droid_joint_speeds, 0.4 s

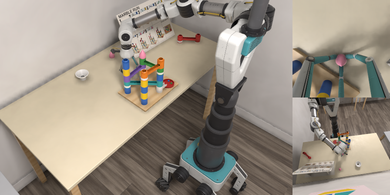R joints 84 3 -115 48 -79 66 -53, 622 62 774, 0 0 -100, 12 -99 0, 33, tips 0 -23 198, 20 11 199, -20 12 199. Torso joints 379. Base. Camera -316 945 1873, 47 -52 -71, -75 -67 0

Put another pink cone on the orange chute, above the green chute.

[0.10, 0.03, -0.05, 0.10, 0.08, 0.01, 0.04, 0.90, 0.000, 0.008, -0.002, -0.010, -0.006, -0.004, 0.009, -0.005, -0.003, -0.002, 0.000, 0.000, 0.000]
